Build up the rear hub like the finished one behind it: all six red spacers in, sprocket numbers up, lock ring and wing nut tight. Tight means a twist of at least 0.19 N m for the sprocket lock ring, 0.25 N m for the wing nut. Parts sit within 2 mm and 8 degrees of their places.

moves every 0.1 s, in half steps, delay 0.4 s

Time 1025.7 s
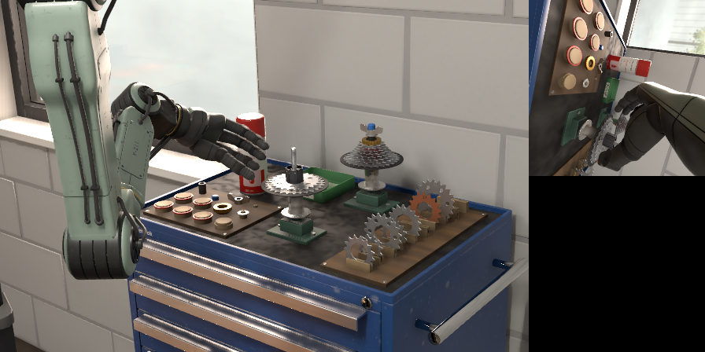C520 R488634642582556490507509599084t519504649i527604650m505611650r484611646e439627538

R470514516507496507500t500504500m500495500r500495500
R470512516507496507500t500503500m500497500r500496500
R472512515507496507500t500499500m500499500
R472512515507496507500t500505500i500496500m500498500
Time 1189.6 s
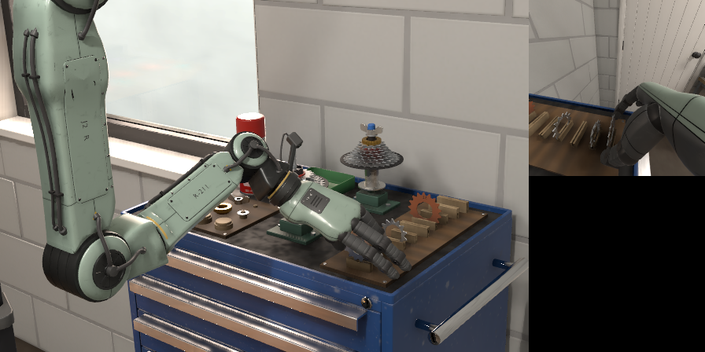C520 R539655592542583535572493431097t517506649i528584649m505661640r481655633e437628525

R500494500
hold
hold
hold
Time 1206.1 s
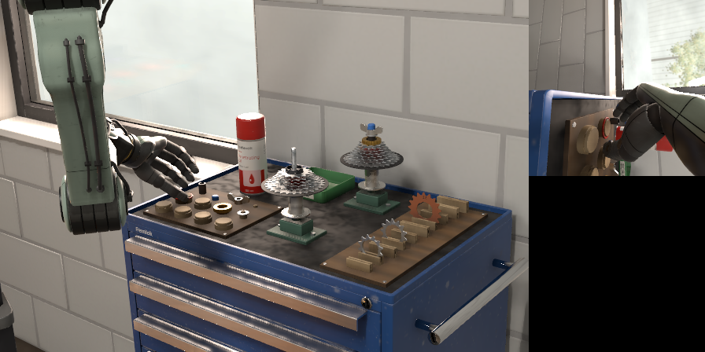C520 R449660687569571511495489599054t519519649i527593650m505593650r484593645e431620566

R500504500
hold
hold
Rt501503500i500498500m500498500r500498500
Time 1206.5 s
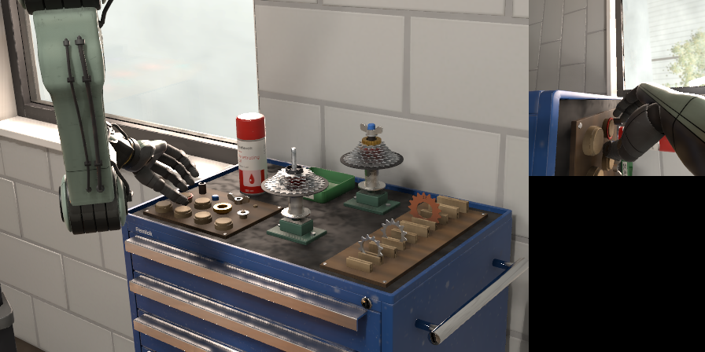C520 R449662687569571511496489599054t519519649i527593650m505593650r484593645e431620566

Rt501506500i500495500m500495500r500495500
Ri500495500m500495500r500495500
Rt500505500i500495500m500495500r500495500
Rt500505500i500495500m500495500r500495500
Rt500501500i500499500m500499500r500495500
Rt500504499i500499500m500500499r500495500
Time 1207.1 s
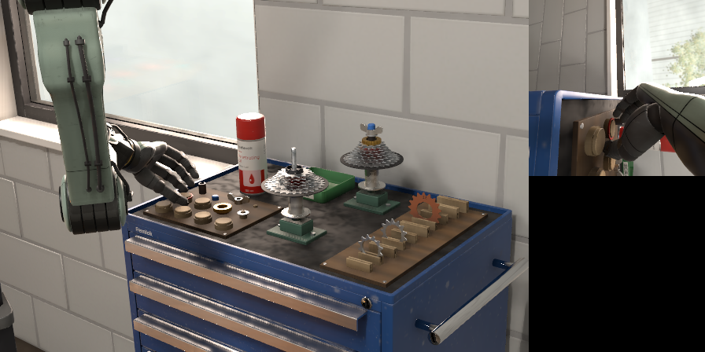C520 R449662687569571511495489599049t519522649i527591650m505591650r484591645e431620566

Rt500505498i500498499m500500499
Rt500503499i500499500
Rt500504500i500498500m500499501r500498500
hold
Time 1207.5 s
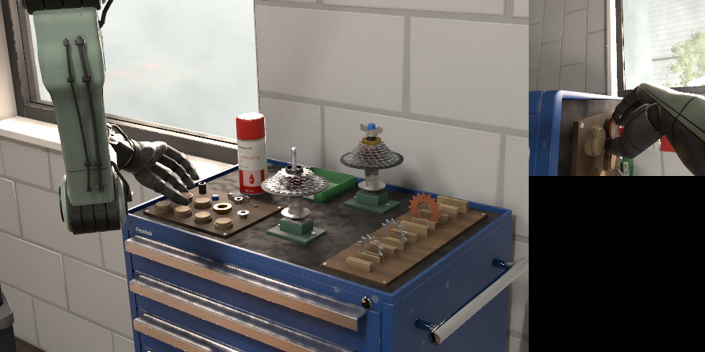C520 R449662687569571511496489599040t520526649i527586650m505585650r484584645e431620566

Rm500499500
Ri500497499
Rt501505499
R500494500
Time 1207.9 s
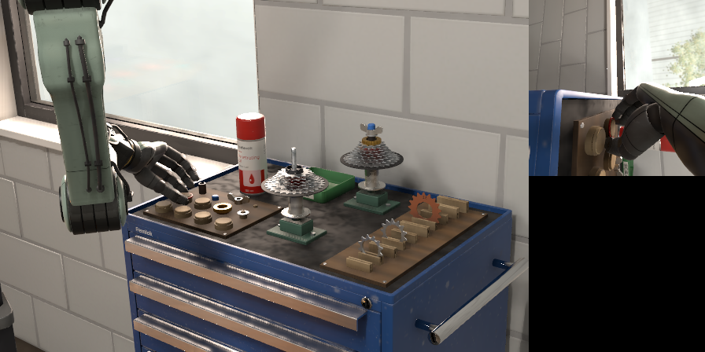C520 R449662686569571511496489599039t519527648i527586650m505585649r484581645e431620566

R500488500
R500486500m500499500
R502484500i500496500r500499500
R502482498
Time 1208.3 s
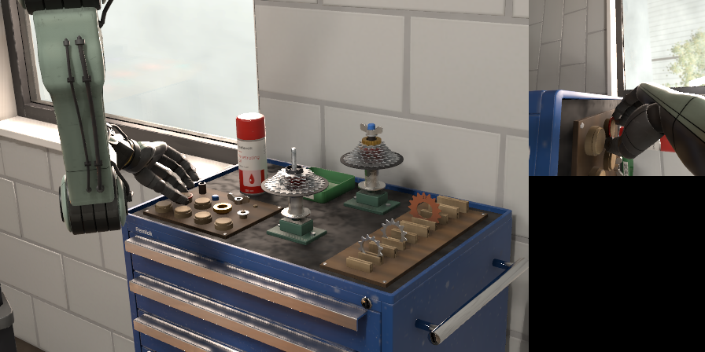C520 R449662687569571511496489599038t519527649i527585650m505584649r484580645e431620566

R500476498t501505499
R498462500i500495499m500499500
R498450502
R500442502
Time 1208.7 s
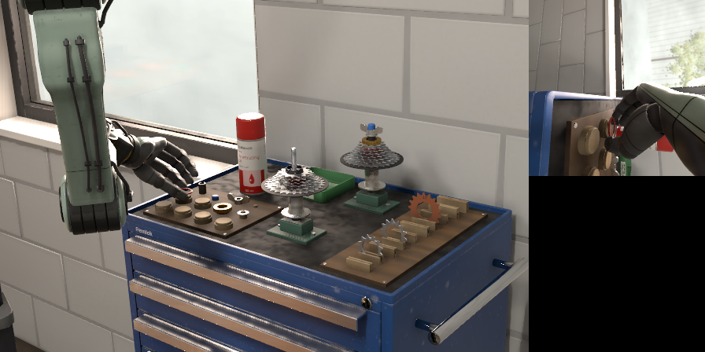C520 R449659687569571511495489599037t519528649i527586650m505583649r484579645e431620566

R502438500t501505499
R506438497i499495499
R511440491t501506499
R522448481i500494499
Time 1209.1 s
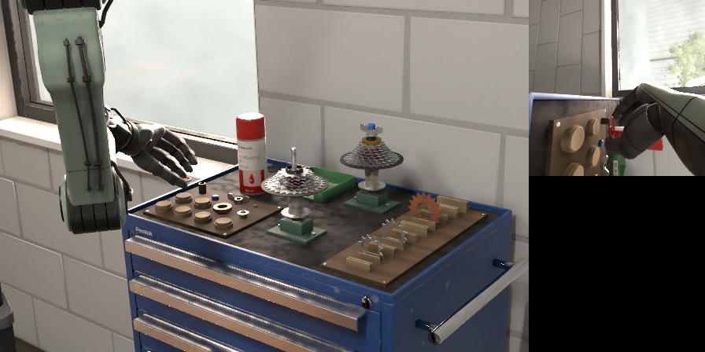C520 R449650687569571512495489599036t519529648i528585650m506582649r484579645e431620567

R535456472
R545464469
R547470468
R548474466
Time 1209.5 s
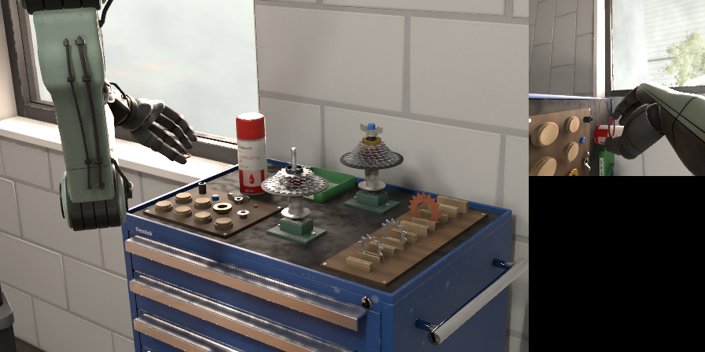C520 R450637686569571512495488599036t520529648i527585650m506582649r484579645e431619568

R548474464
R548476464
R548474464
R548474462
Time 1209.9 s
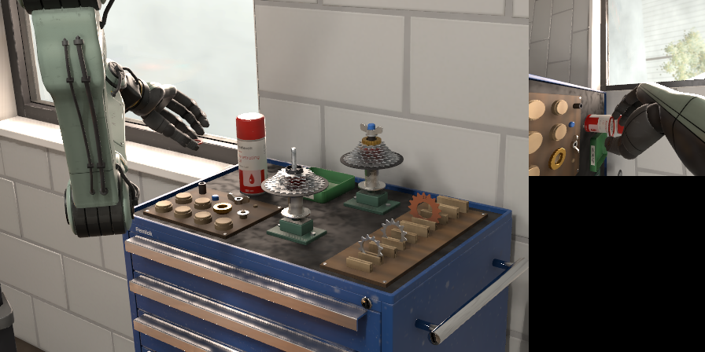C520 R459629679569572512495488599036t519529648i528585650m506582649r484579645e434621564

R548476464
R548476466
R548478464
R550478464
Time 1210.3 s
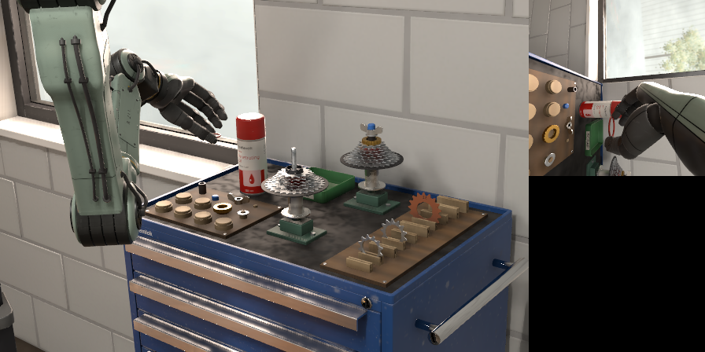C520 R470623670569572512495489599036t519529648i528585650m506582649r484579645e439624557

R552480464
R552484464
R552488464
R554494463
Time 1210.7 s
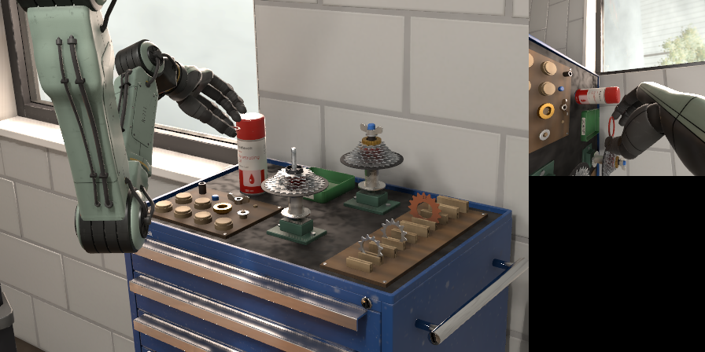C520 R480618662569572512495488599036t519529648i528585650m506582649r484579645e441624554

R554500463
R552504464
R552506462
R550510462
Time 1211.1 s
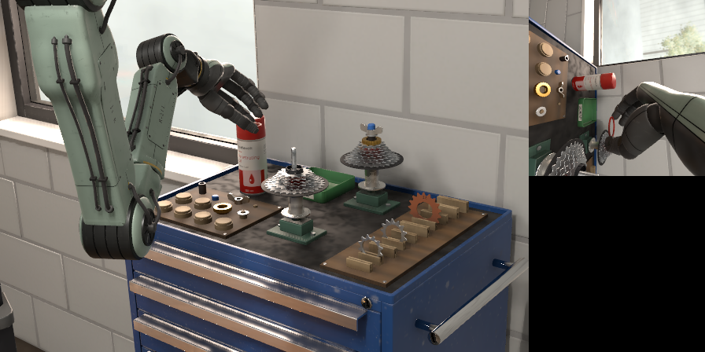C520 R491614654569572512495489599036t519529648i528585650m506582649r484579645e444625550

R546516466
R533534476500502498500
R517550488
R505552495
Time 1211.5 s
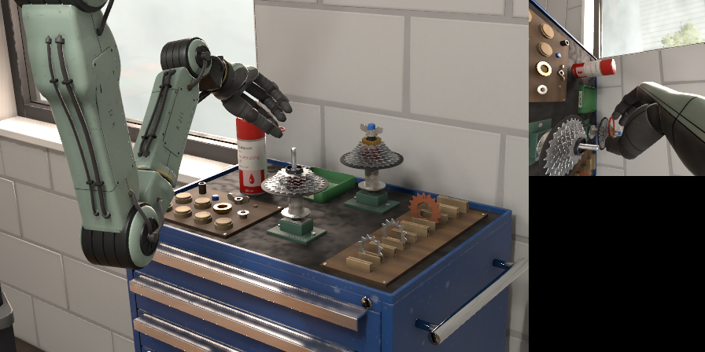C520 R503615645569572511495489599036t519529648i528585650m506582649r484579645e445626544

R502546500
R500536500t502506499i499494499
R500524498
R500514498
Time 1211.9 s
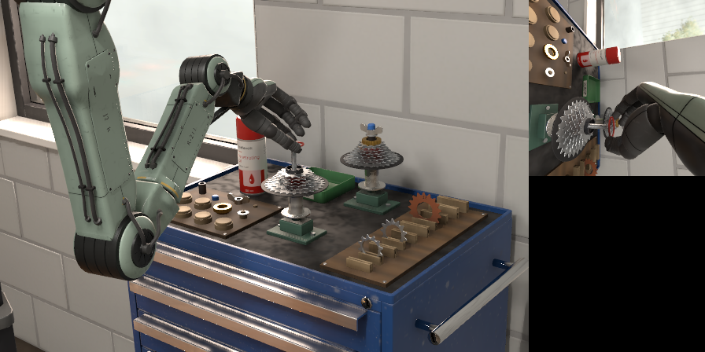C520 R511622640569571511496489599036t519529648i528585650m505582649r484579645e444627538

R500504500
hold
hold
hold
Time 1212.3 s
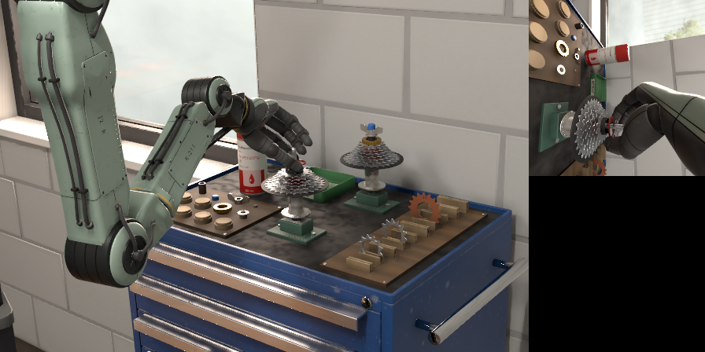C520 R511630640570571511496489599036t520529648i527585650m506582649r484579645e442628534

R500500500
R498500502
R498502502
R498502502
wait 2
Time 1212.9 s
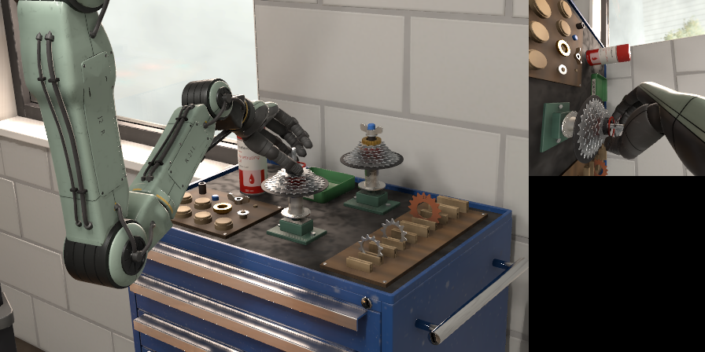C520 R511631640570571511496489599036t520529648i527585650m506582649r484579645e442628534

hold
hold
hold
R498500498
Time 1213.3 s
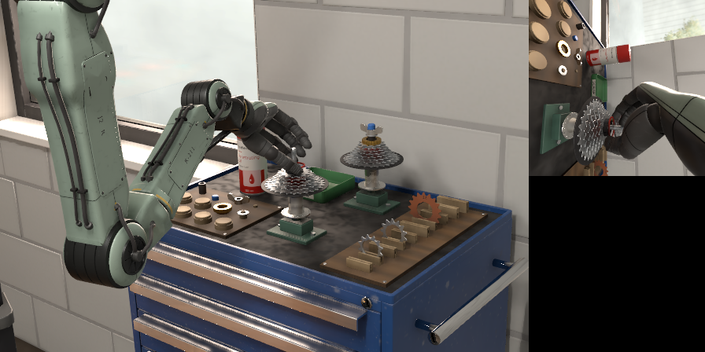C520 R511631640570571511496489599036t520529648i527585650m506582649r484579645e442628534

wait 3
Rt500506499
R502500500
hold
R500502500
hold
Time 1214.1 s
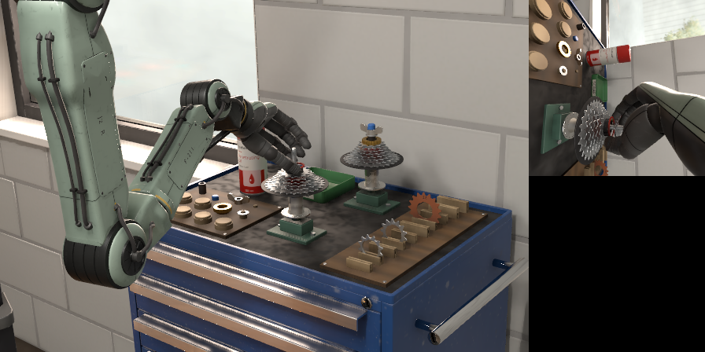C520 R510631640570571511496489599036t520529648i527585650m506582649r484579645e442628533

R500504500
R500504500
R500504500
hold
